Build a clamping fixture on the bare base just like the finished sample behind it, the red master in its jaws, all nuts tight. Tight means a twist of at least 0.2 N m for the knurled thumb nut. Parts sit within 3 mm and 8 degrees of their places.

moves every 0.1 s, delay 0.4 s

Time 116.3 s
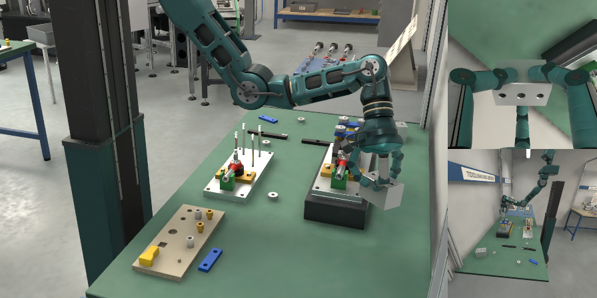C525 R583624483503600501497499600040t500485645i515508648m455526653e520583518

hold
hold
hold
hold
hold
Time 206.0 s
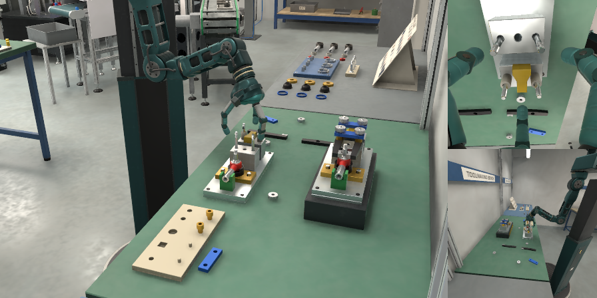C525 R517641588500600502440499580110t500438652i553531652m443533652e448603626

R510477530498490495500t500510500i490494500m511494500
R515483546496484489500i490494500m511494500
R514491548492484480500t500504500i490494500m511494500
R510497542492490471500t500504500i490494500m510494500
R506500532498504472500t500509500i490494500m510494500
R504501522506518476500t500512500i490494500m510494500
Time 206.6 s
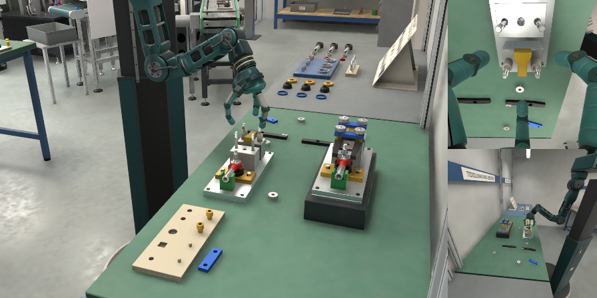C525 R520633597506600500432504573086t500448652i543525652m454526652e446603629

R505502515513526481500t500512500i496497500m509495500
R505502513517529484500t500512500i496498500m504498500
R505501512520530485500t500505500m503498500
R504500511522530486500t500502500i499500500m501500500
R503500510523529488500t500504499i494496498m507496498
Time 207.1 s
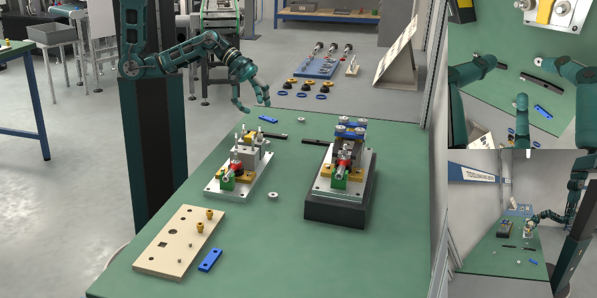C525 R525631615548588493446536576056t500460653i529516653m469518652e425602630

R502500509524527489500t500502500i499500500m501499500
R503500508526527490500t500505498i494496498m506497498
R504500508527526492500t500500501i502501501m498501501
R504501508527526494500t500499501
R503500508528526495500
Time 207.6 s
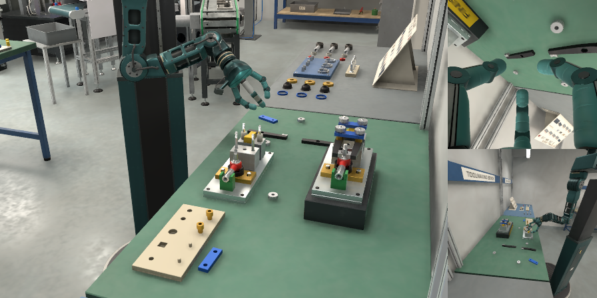C525 R528631621565576494502506600041t500469652i524514652m475514652e428603629

R502500508529525496500
R503500508529524497500
R503500508529524498500
R503500508529525498500
R503501507529525499500
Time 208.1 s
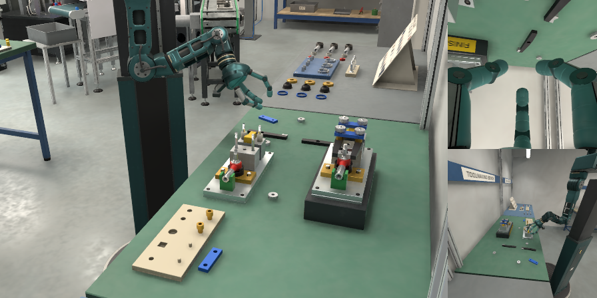C525 R530631625572569496546455577042t500470653i525515652m475515652e435603630

R503501507529524500500
R503501507529524500500
R503502507529524500500
R503503507529524500500
R502504507529524501500
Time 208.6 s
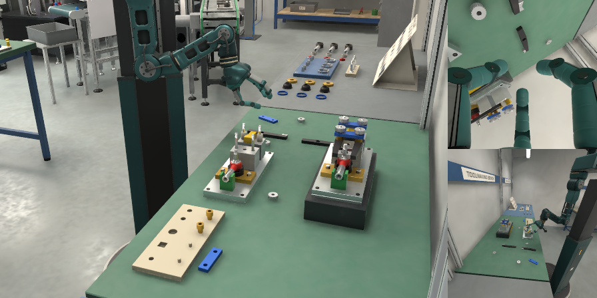C525 R531631630574568499567427515043t500470653i525515653m474515652e439603631

R502504507529525502500
R502504507529525503500
R502505507529525504500
R503506507528526505500
R503506506526526507500
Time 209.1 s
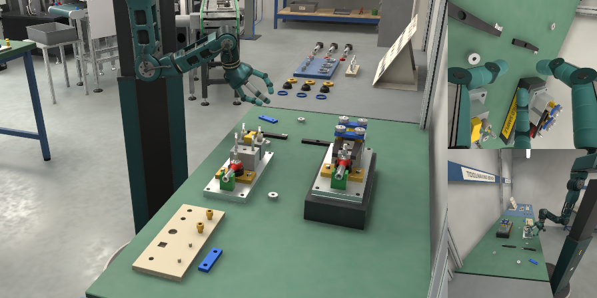C525 R533633634573569502559439447043t500470653i525515653m474515652e439603631

R502507506525526509500
R502507506524527510500
R502508505522528512500
R503509505520529514500
R503511506517528517500
